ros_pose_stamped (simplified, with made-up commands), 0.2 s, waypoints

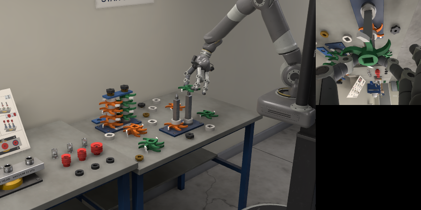R 557 163 239, 13 51 -85, -96 28 2, 39, tips 0 -33 175, 30 94 176, 0 29 177, -30 95 176. Base. Camera -705 1824 903, 63 -70 -35, -74 -67 1
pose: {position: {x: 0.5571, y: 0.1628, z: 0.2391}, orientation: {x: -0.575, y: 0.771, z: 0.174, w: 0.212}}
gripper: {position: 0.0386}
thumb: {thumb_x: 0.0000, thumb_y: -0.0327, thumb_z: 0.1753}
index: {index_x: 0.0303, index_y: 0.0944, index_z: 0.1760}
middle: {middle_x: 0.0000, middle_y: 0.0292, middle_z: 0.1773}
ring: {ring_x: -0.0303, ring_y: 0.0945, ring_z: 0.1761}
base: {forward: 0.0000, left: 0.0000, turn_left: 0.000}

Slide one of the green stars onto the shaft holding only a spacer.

pose: {position: {x: 0.5571, y: 0.1628, z: 0.2219}, orientation: {x: -0.576, y: 0.773, z: 0.169, w: 0.204}}
gripper: {position: 0.0238}
thumb: {thumb_x: 0.0000, thumb_y: -0.0245, thumb_z: 0.1733}
index: {index_x: 0.0303, index_y: 0.0952, index_z: 0.1758}
middle: {middle_x: 0.0000, middle_y: 0.0183, middle_z: 0.1743}
ring: {ring_x: -0.0303, ring_y: 0.0944, ring_z: 0.1762}
base: {forward: -0.0002, left: 0.0000, turn_left: 0.000}
